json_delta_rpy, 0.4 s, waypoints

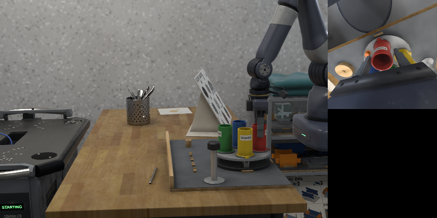R 330 63 127, 0 0 -100, 12 99 0, 66. Base. Camera 752 1704 534, -5 -98 -19, -100 6 -3

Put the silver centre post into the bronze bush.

{"arm": {"position": {"x": 1.7, "y": 1.0, "z": 48.1}}}
